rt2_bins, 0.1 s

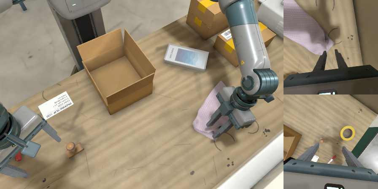R 620 -401 243, 0 0 -100, 34 -94 0, 101. L 808 102 64, 1 -28 -96, 95 -30 9, 36. Camera 885 -258 809, -40 27 -88, 57 82 -1

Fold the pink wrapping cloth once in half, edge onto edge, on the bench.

0 128 128 128 128 128 128 55 128 135 128 139 127 120 198
